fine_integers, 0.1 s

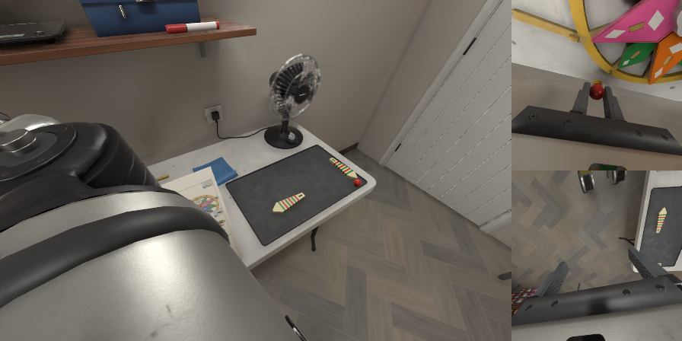R 385 -120 1201, 0 0 -100, 0 100 0, 110. L 28 790 817, 7 42 -91, -99 16 0, 25. Base. Head 49 46. Camera 93 61 1329, 46 52 -72, 75 -66 0
38457,-12034,120126,-1,31415,10,11000,2789,78976,81738,-18087,21141,3976,2470,0,0,0,8493,8004

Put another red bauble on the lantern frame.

38459,-12031,120111,1,31416,1,11000,821,79808,80085,-18064,21162,4014,0,-7,6,2,8480,8004
